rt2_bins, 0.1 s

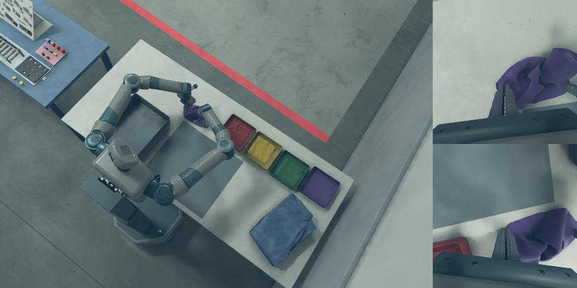R 663 -74 813, 0 1 -100, 36 93 1, 1. L 700 114 830, 1 2 -100, -3 -100 -2, 4. Base. Camera -92 -597 2976, 30 16 -94, 59 -81 5

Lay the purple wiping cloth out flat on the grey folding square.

0 128 128 128 128 128 128 250 128 129 127 129 129 128 241 128 128 128
